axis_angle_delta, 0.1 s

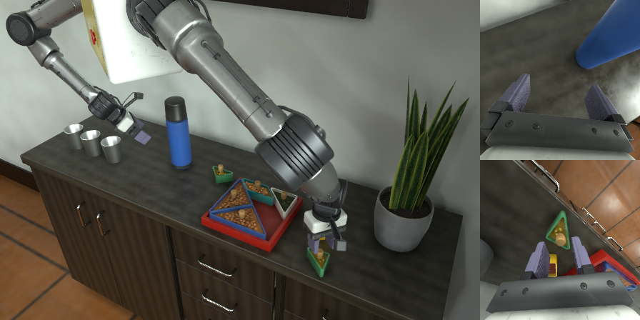R 322 -439 937, 0 0 -100, -100 9 0, 40. L 27 278 973, 64 0 -77, 0 -100 0, 94. Base. Camera -176 -1041 1719, 34 75 -56, 91 -42 -2

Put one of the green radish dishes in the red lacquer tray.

right position: 0.0 0.1 -0.3; rotation: -0.22 -0.32 0.92 0.2
left position: 0.0 0.0 0.0
base: 0.0 0.0 0.0
